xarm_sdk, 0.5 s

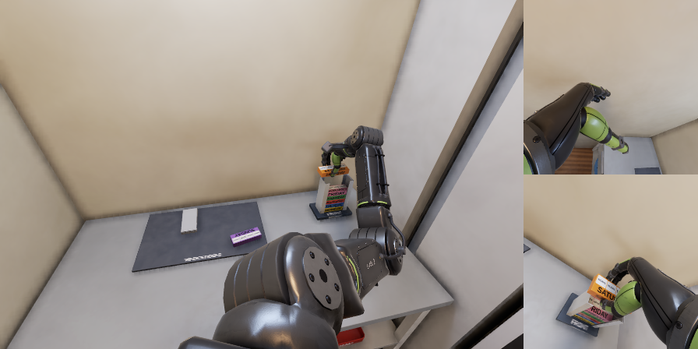R -73 -816 1014, 4 -16 -99, 38 -91 17, 34, tips 15 21 124, 23 70 125, 6 70 125, -10 42 56, -22 42 51. L 431 44 1547, 43 -68 -59, -80 -59 10, 96, tips 15 12 123, 21 -106 124, 4 -106 125, -13 -107 122, -28 -104 102. Base. Head -79 33. Camera 36 -90 1447, 16 -82 -55, -98 -19 0
right.set_servo_cartesian([-72.8, -815.6, 1014.3, 170.4, 1.3, 22.7])
right.set_gripper_position(299)
right.move_thumb(15.0, 21.2, 124.2)
right.move_index(23.5, 70.0, 125.3)
right.move_middle(5.6, 70.1, 125.1)
right.move_ring(-10.1, 42.3, 56.0)
right.move_little(-22.0, 42.0, 50.8)
left.set_servo_cartesian([431.4, 43.6, 1546.5, 170.7, -53.4, -46.2])
left.set_gripper_position(850)
left.move_thumb(15.0, 12.0, 123.1)
left.move_index(21.1, -105.7, 124.2)
left.move_middle(4.0, -106.2, 125.3)
left.move_ring(-12.6, -106.9, 121.5)
left.move_little(-28.1, -104.4, 102.2)
base.move(0.0, 0.0, 0.0)
head.move(-79.0, 33.4)

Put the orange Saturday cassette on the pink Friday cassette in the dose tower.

right.set_servo_cartesian([-95.0, -825.1, 992.3, 172.8, -0.1, 22.5])
right.set_gripper_position(170)
right.move_thumb(18.9, 58.9, 110.0)
right.move_index(21.4, 50.1, 119.2)
right.move_middle(5.2, 51.3, 117.9)
right.move_ring(-10.5, 41.8, 56.7)
right.move_little(-21.3, 41.1, 51.5)
left.set_servo_cartesian([431.6, 44.1, 1546.5, 170.6, -53.3, -46.1])
base.move(-0.1, 0.1, 0.0)
head.move(-78.9, 33.4)
